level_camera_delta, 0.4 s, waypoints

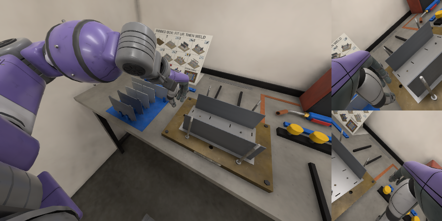R 415 179 119, 0 100 0, 24 0 97, 72, tips 15 -12 123, 16 105 124, 6 44 74, -10 40 66. L 41 259 302, 6 100 7, -70 9 -71, 21, tips 15 -29 124, 21 -65 126, 4 -65 125, -13 -66 122. Base. Camera 431, 0 71 70, 100 0 0

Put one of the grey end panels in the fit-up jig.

R500501500500500500499t500501500i500500500m500500500r500500500 L368522570498497502501t500501500r500501500
